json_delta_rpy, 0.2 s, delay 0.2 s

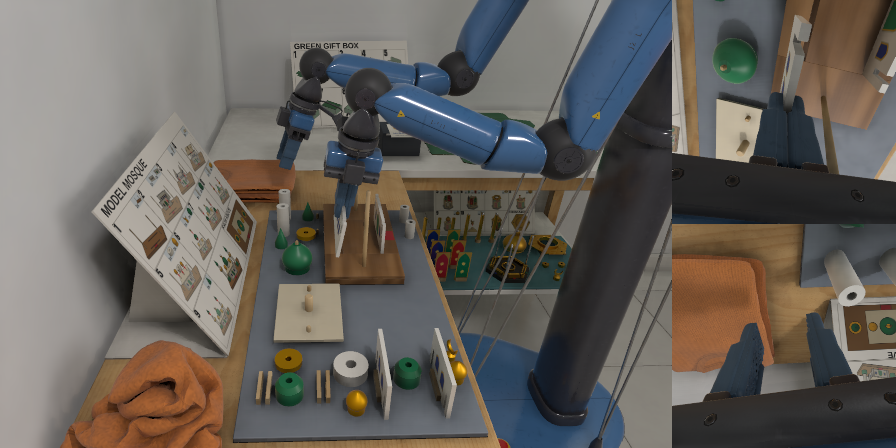R 624 -155 128, 33 6 -94, -17 99 0, 40. L 504 116 144, 16 -6 -99, -99 0 -16, 5. Base. Camera 556 904 574, -4 -86 -51, -100 4 2

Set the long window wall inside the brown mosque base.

{"left": {"position": {"x": -4.8, "y": -35.7, "z": -10.8}, "rotation": {"roll": -0.3, "pitch": -0.9, "yaw": 0.0}, "grip": 0.00}}
